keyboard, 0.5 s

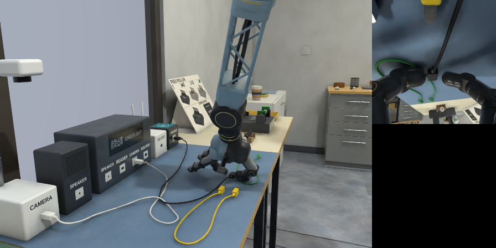R 138 369 956, 11 84 53, -90 -14 40, 23, tips 0 -25 158, 30 125 157, 0 22 160, -30 116 165. Camera 382, 0 21 98, 100 1 0

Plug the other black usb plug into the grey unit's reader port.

> r3 ring 0 2 -1
